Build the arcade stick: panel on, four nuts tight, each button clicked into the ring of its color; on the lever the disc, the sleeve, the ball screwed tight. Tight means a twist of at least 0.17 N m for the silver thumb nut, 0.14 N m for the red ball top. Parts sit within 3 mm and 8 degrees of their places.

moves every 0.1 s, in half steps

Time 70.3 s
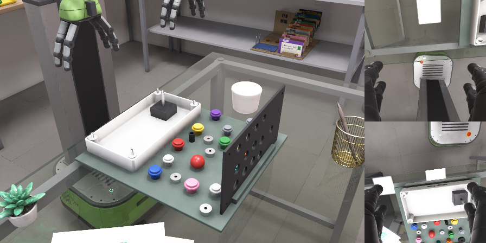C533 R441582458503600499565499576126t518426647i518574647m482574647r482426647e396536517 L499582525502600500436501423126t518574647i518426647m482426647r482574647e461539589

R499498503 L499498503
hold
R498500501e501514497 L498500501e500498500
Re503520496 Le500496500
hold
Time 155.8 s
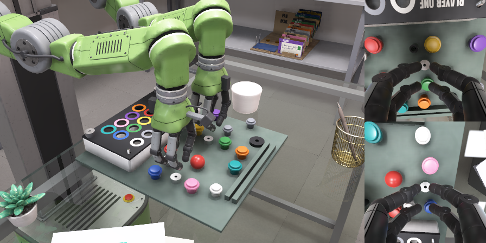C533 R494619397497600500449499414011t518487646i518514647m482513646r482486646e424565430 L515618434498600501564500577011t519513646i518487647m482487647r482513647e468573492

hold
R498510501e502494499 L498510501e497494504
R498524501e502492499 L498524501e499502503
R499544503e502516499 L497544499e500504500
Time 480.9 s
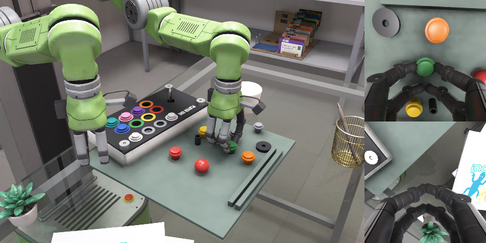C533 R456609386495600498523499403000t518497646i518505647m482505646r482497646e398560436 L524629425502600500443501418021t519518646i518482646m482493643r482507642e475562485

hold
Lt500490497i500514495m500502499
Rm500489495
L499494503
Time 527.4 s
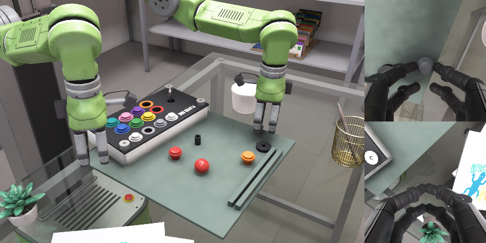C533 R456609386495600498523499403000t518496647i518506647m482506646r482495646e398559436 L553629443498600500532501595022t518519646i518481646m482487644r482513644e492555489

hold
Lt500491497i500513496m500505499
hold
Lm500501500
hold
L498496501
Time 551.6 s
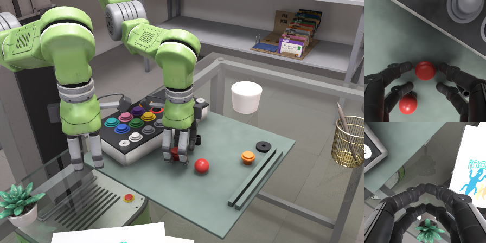C533 R453609383495600498523499403000t518496647i518506647m482506646r482495646e399563435 L497629418498600500527501596039t518528647i518473647m482473647r482527647e461570485

L504496500r500501500e504510495
L511496499e509506491
L509496500
hold
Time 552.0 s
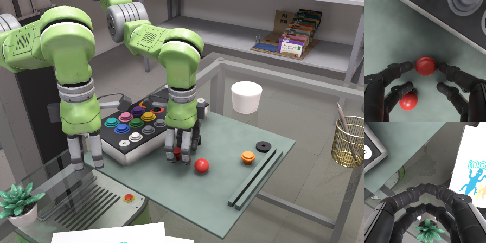C533 R454609383495600498523499403000t518496647i518506647m482506646r482495646e399563435 L499629417498600500527501596039t518528647i518473647m482473647r482527647e462571484

L499500503
hold
Lt500497500i500503500m500503500r500497500
Lt500491500i500509500m500509500r500491500
Lt500498499i500503499m500502499r500498499
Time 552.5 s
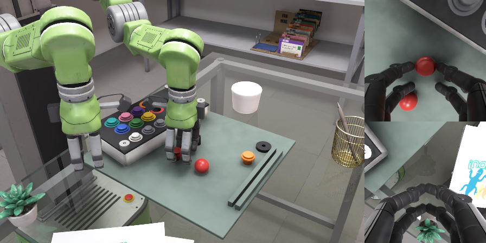C533 R454609383495600498523499403000t518496647i518506647m482506646r482495646e399563435 L499629417498600500527501596030t518523647i518477647m482477647r482523647e462571484

Lt500495499i500508498m500508498r500492498
Lt500492497i500513496m500511496r500489496
Lt500490497i500514496m500513496r500487496
Lt500490497
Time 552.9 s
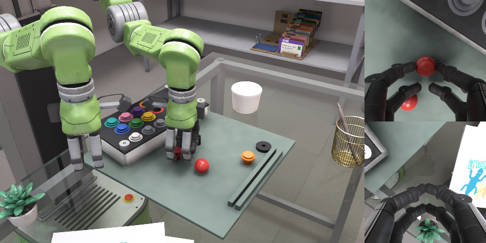C533 R453609383495600498523499403000t518496647i518506647m482506646r482495646e399563435 L499629417498600500527501596028t518522646i518479646m482489643r482512643e462571484

Lt500490497i500513496m500505499r500495499
Lm500502500r500498500
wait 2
L499494503
L499488503
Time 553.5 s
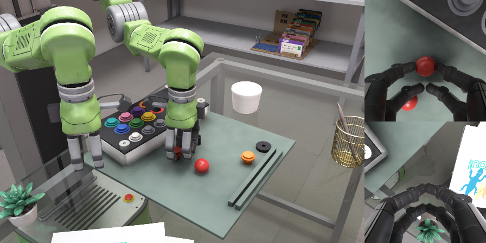C533 R454609383495600498523499403000t518496647i518506647m482506646r482495646e399563435 L499629417498600500527501596027t518522646i518478646m482491642r482509642e462571484

L498480501
L500470500
L499458503500498500500
L498450513500494500500
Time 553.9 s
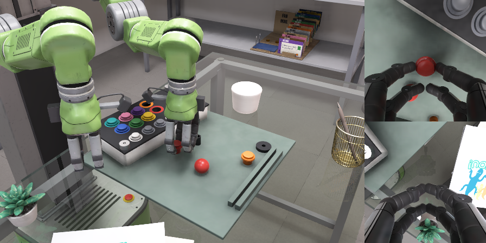C533 R454609383495600498523499403000t518496647i518506647m482506646r482495646e399563435 L499622417498600499526501597027t518522646i518478646m482492642r482509642e462569484

L491448534500486500500
L485452558500474500500
L478460582500464500500
L474470596503458501500
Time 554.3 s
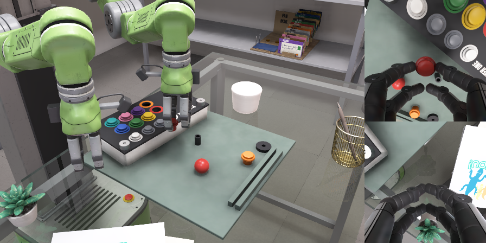C533 R453609383495600498523500403000t518496647i518506647m482506646r482495646e399563435 L496612428499600498508502600027t518522646i518478646m482492642r482509642e458571493

L471482599503456501500
L468494597503454501500
L470506593504456503500
L474514584504460503500
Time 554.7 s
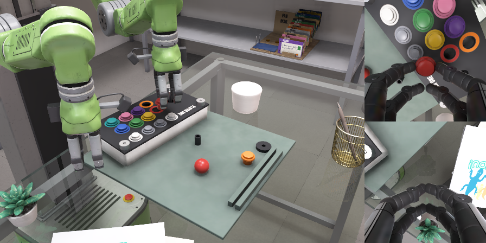C533 R453609383495600498523499403000t518496647i518506647m482506646r482495646e399563434 L489610449499600498475502597027t518522646i518478646m482492642r482509642e450575510

L479522563503468501500
L484528542503478501500
L492528523
L498522508
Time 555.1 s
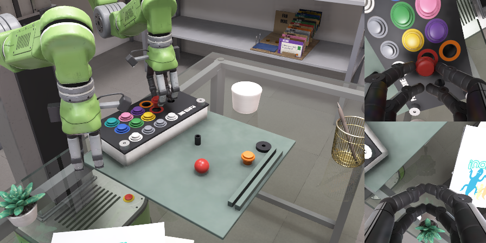C533 R454609383495600498523499403000t518496647i518506647m482506646r482495646e399563434 L485615459499600498459501591027t518522646i518478646m482492642r482509642e445580518

L499512503
hold
hold
L493500504
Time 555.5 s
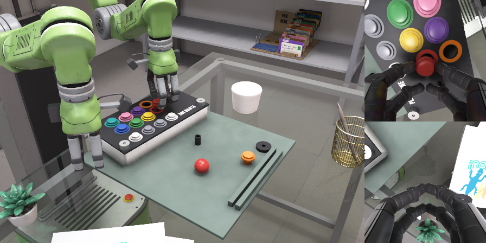C533 R454609383495600498523499403000t518496647i518506647m482506646r482495646e399563434 L485617459499600499459501591027t518522646i518478646m482492642r482509642e445581518

L491502505
hold
L496500502
L498498501
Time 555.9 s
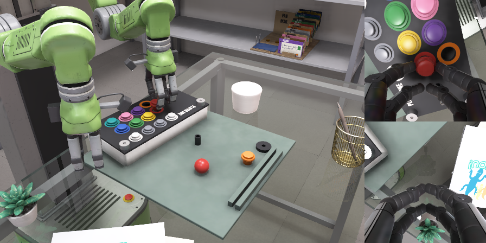C533 R454609383495600498523499403000t518496647i518506647m482506646r482495646e399563434 L484617459499600499459501591027t518522646i518478646m482492642r482509642e444581519

hold
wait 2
L500498500e502494499
Le502494499
hold
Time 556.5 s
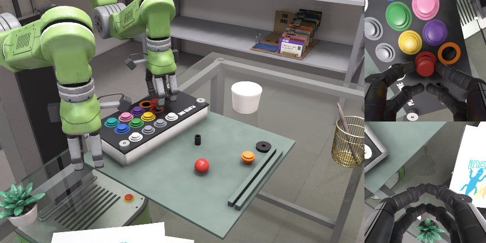C533 R454609383495600498523499403000t518496647i518506647m482506646r482495646e399563435 L484617459499600499459501591027t518522646i518478646m482492642r482509642e445580519

hold
L499498503
hold
L497502504
L497504504
L496506502
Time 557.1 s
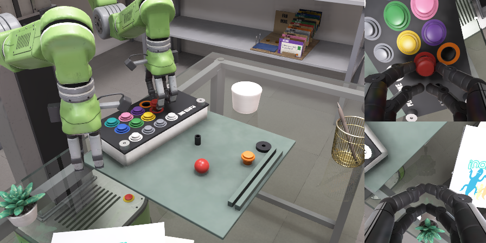C533 R454609383495600498523499403000t518496647i518506647m482506646r482495646e399563435 L484618459499600499459501591027t518522646i518478646m482492642r482509642e444581519

L498508501
Lt500490498i500514496m500501500r500499500e497494506
L498502501500498500500
hold
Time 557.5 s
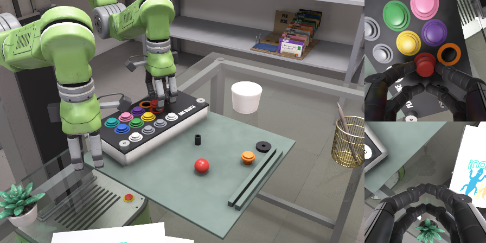C533 R453609383495600498523499403000t518496647i518506647m482506646r482496646e399563435 L484618459499600499459501591026t518521647i518479646m482492642r482508642e444581519

hold
L499496503
L499488503
L499482503
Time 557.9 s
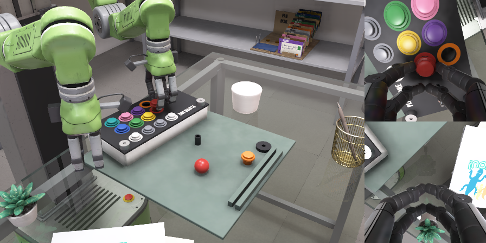C533 R454609383495600498523499403000t518496647i518506647m482506646r482495646e399563435 L484618459499600499459501591027t518521647i518479647m482492642r482508642e444580520

L501482502
L501488502
Le497482506
hold
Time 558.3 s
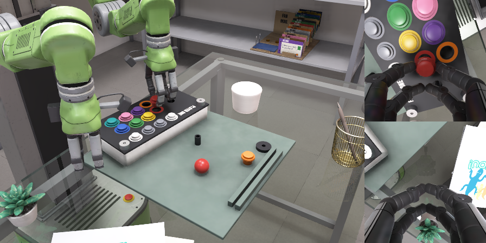C533 R454609383495600498523499403000t518496647i518506647m482506646r482495646e399563435 L484615459499600499459501591027t518521647i518479647m482492642r482508642e444578519

Le497488506
Le498492505
hold
hold
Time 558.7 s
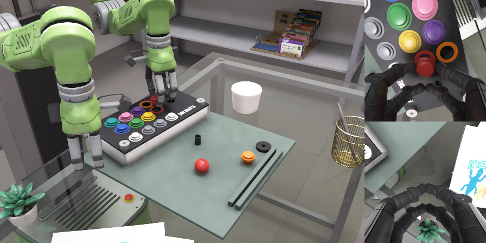C533 R454609383495600498523499403000t518496647i518506647m482506646r482495646e399563435 L484615459499600499459501591027t518521647i518479647m482492642r482508642e444577520

L498504501
L500510500
hold
hold
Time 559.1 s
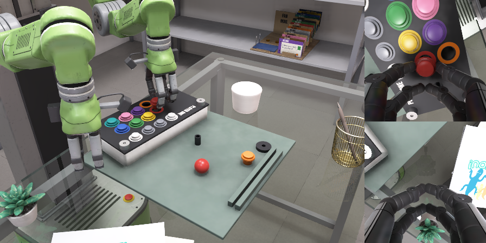C533 R454609383495600498523499403000t518496647i518506647m482506646r482495646e399563435 L484617459499600499459501591027t518521647i518479647m482492642r482508642e444578519

hold
L498502501
L498504501
L497506504
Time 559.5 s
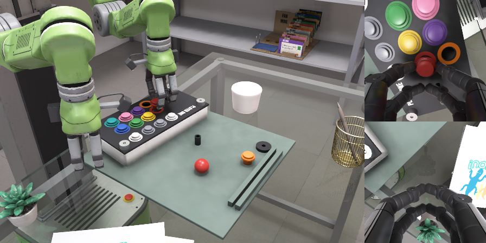C533 R454609383495600498523499403000t518496647i518506647m482506646r482495646e399563435 L484617459499600499459501591027t518521647i518479647m482492642r482508642e444579519

L497508504
L498510501
L500508500
L500504500t500490497i500514496m500503500r500497500
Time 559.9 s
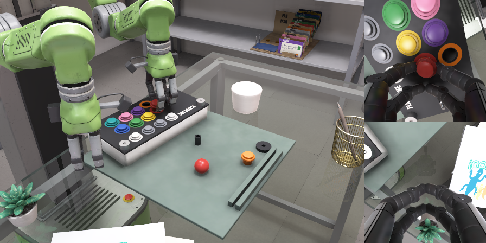C533 R454609383495600498523499403000t518496647i518506646m482506646r482496646e399563435 L484619459499600499459500591022t518519647i518481646m482492642r482508642e444580520

Le495480507
Lt500490497i500514496
Lm500502499e495482507
Lt500491497i500514496r500499500
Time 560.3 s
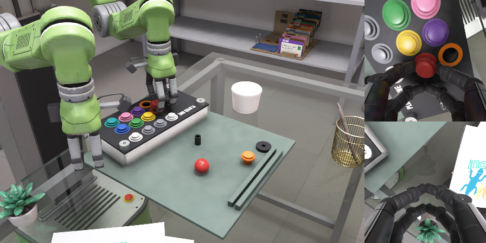C533 R454609383495600498523499403000t518496647i518506647m482506646r482496646e399563435 L484619459499600499459501591022t518518647i518480647m482493643r482507643e444580520

Lm500501499
Lt500492497i500514495
L498494501t500493497i500513495m500499500r500501500
L498488501t500493498i500512496m500498501r500502500
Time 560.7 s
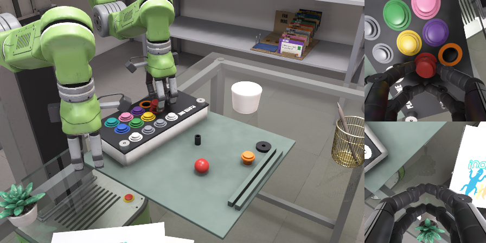C533 R454609383495600498523499403000t518496647i518506647m482506646r482496646e399563435 L484619459499600499459501591024t518519647i518479647m482493643r482508643e444579520

L500484500i500513496
L502484499t500490496i500516494m500502499r500498499
Lt500489496i500517494m500503499r500496499
L498496501
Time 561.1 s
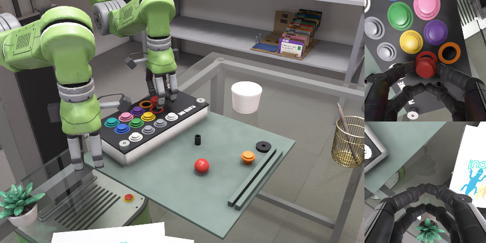C533 R454609383495600498523499403000t518496647i518506647m482506646r482496646e399563435 L484616459499600499459501591023t518519647i518480647m482493643r482507643e444578519

hold
hold
L498492501t500490497i500516494r500499499
L501484497500502500500
L506484481500512500500
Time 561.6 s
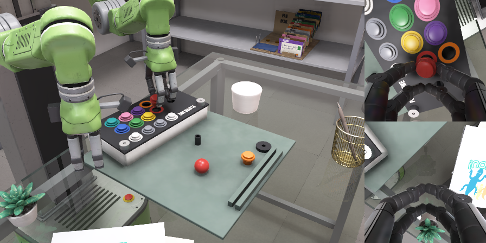C533 R454609383495600498523499403000t518496647i518506647m482506646r482496646e399563435 L484615458499600499459501591023t518519647i518480647m482493643r482507643e445577519

L512486459500520500500
L521490441500530500500t500490497i500515495m500501500r500499500
L525492428498536501500
L526494416497542499500
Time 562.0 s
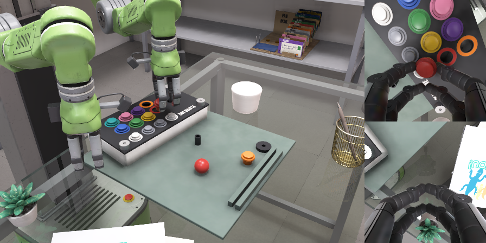C533 R454609383495600498523499403000t518496647i518506647m482506646r482496646e399563435 L489613446498600500479500598023t518519647i518480647m482493643r482507643e451573508

L526498409497544499500
L528510408497544499500
L528522412497542499500t500491497i500514495m500499500r500500499
L524538426497536499500r500501500
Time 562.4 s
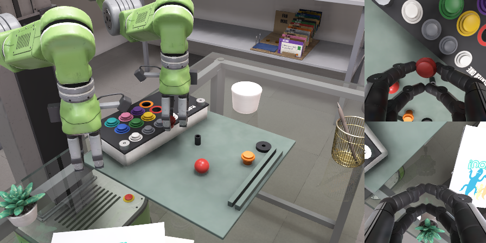C533 R454609383495600498523499403000t518496647i518506647m482506646r482496646e399563435 L496615426497600501512500599024t518519647i518480647m482493643r482507643e459568491

L520550444496528497500
L512554467496518497500m500501499r500499500
L501550486t500490497i500516495m500502499
L499538498496502500500r500498499
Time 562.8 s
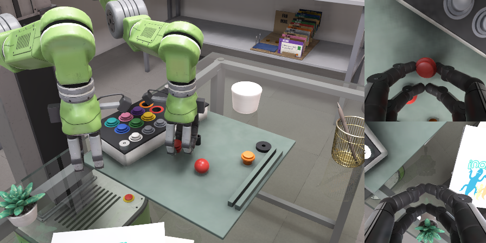C533 R454609383495600498523499403000t518496647i518506647m482506646r482496646e399563435 L499626417498600501526500597024t518519647i518480647m482493643r482508643e462568484

L499524503
L499510503
Lt500493498i500512496r500499500
L499500503499500498500t500498499i500504499m500501500r500499500
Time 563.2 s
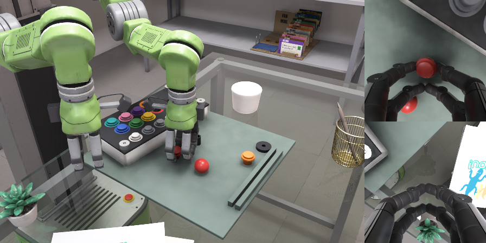C533 R453609383495600498523499403000t518496647i518506647m482506646r482496646e399563435 L499630417498600500526501596024t518519647i518480647m482493643r482507643e462570485

L499498503t500501500i500499500m500499500r500501500
Lt500502500i500497500m500498500r500502500
Lt500502500i500497500m500497500r500503500
Lt500502500i500497500m500497500r500503500
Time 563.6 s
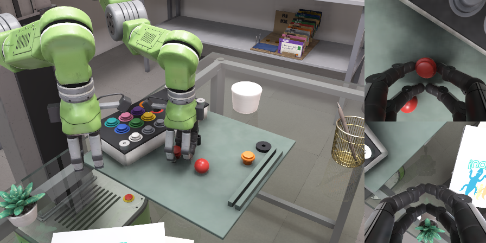C533 R453609383495600498523499403000t518496647i518506647m482506646r482496646e399563435 L499630417498600500526501596028t518521647i518478647m482491643r482509643e461570485

Lt500506500i500495500m500491501r500509501
Lt500507500i500494500m500486503r500514503
Lt500504500i500496500m500486503r500514503
Li500499499m500489502r500510502
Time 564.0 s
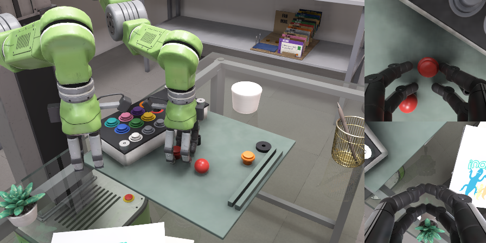C533 R454609383495600498523499403000t518496647i518506647m482506646r482496646e399563435 L499630417498600500526501596040t518528647i518472647m482479645r482521645e461570485

Lm500494501r500506501
hold
hold
Lm500499500
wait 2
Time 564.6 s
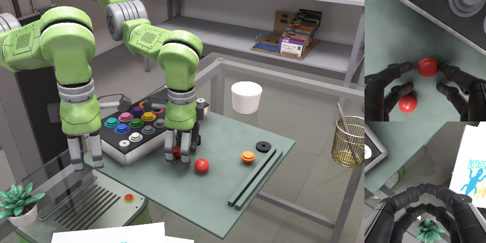C533 R453609383495600498523499403000t518496647i518506647m482506646r482496646e399563435 L499630417498600500526501596039t518528647i518473646m482473646r482527646e461570485

L498494505
L500490509
hold
hold
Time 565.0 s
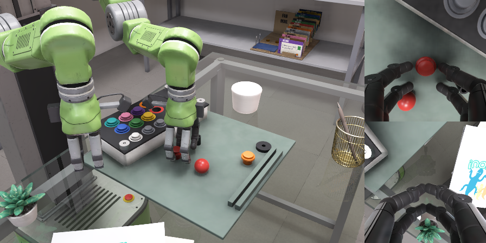C533 R454609383495600498523499403000t518496647i518506647m482506646r482496646e399563435 L499629418498600500526501596039t518528647i518473646m482473646r482527646e461570485

L499498503
hold
Lt500496499i500502500m500502500r500498500
Lt500490499i500508500m500508500r500492500
Lt500496499i500502500m500502500r500498500
Lt500496499i500507499m500506499r500494499
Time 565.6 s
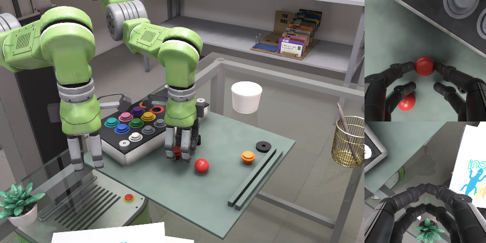C533 R453609383495600498523499403000t518496647i518506647m482506646r482496646e399563435 L499629418498600500526501596030t518522646i518476647m482477646r482522646e461570485

Lt500494498i500511497m500509497r500491497
Lt500491497i500514495m500512496r500488496
Li500512496
Lt500490497i500513496m500506498r500494498
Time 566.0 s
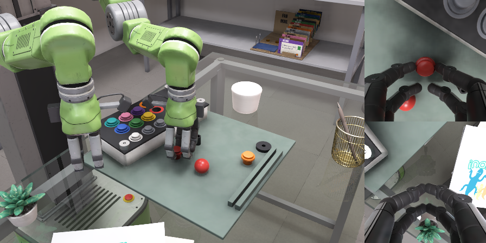C533 R454609383495600498523499403000t518496647i518506647m482506646r482496646e399563435 L499629418498600500526501596027t518521646i518478646m482488643r482511643e461570485

Lm500503500r500497500
hold
hold
L499492503
L497484504
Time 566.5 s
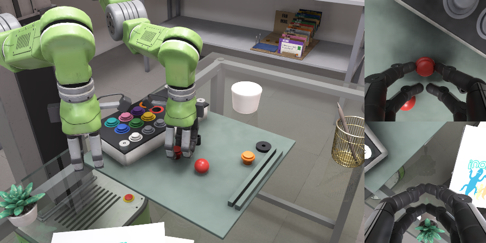C533 R454609383495600498523499403000t518496647i518506647m482506646r482496646e399563435 L499628418498600500526501596027t518521646i518478646m482490643r482509643e461570485

L499472503
L499460507500498500500
L495448525500490500500
L486440546500480500500
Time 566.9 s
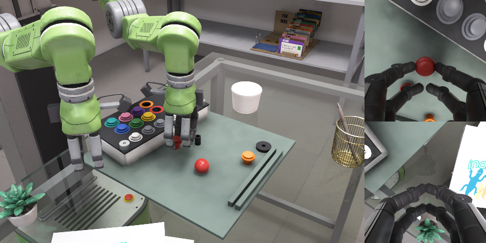C533 R454609383495600498523499403000t518496647i518506647m482506646r482496646e399563435 L498620420499600499523501597027t518521646i518478646m482490643r482509643e461569487

L481446571501468502500
L475458590501458502500
L471470599503452501500
L467480599503452501500
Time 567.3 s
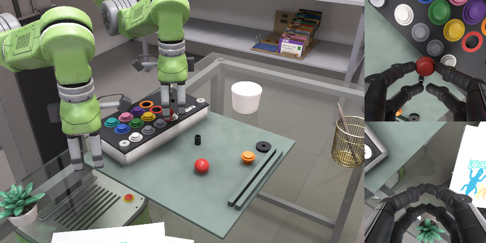C533 R453609383495600498523499403000t518496647i518506647m482506646r482496646e399563435 L493610438499600498494502600027t518521646i518478646m482490643r482509643e454572501

L466492598503452501500
L468504594504456503500
L475516572504466503500
L482526548503478501500
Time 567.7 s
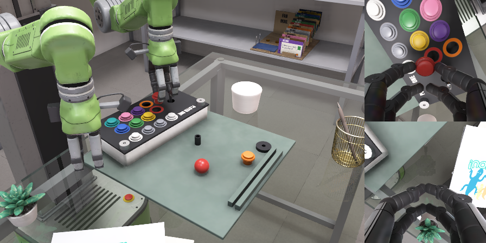C533 R453609383495600498523499403000t518496647i518506647m482506646r482496646e399563434 L486610457499600497464502593027t518521646i518478646m482490643r482509643e446575517

L491530525503488501500
L496526509
L498514501
hold
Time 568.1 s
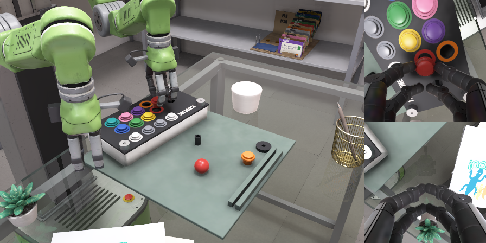C533 R454609383495600498523499403000t518496647i518506647m482506646r482496646e399563434 L485615460499600498459501591027t518521646i518478646m482490643r482509643e444579519

hold
hold
L496502502
L495504498
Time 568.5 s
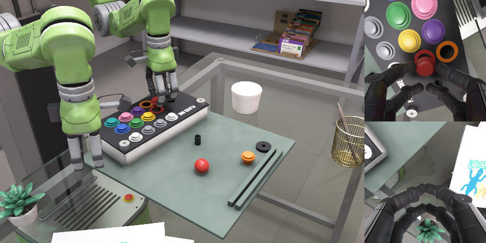C533 R454609383495600498523499403000t518496647i518506647m482506646r482496646e399563435 L484616460499600499459501591027t518521646i518478646m482490643r482509643e444579519

hold
hold
hold
L500502500
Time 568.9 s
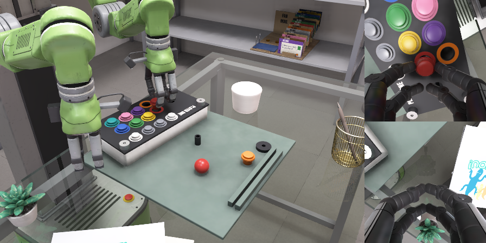C533 R454609383495600498523499403000t518496647i518506647m482506646r482496646e399563435 L484616459499600499459501591027t518521646i518478646m482490643r482509643e444579519

L500504500e500498500
Le501496502
hold
hold
hold
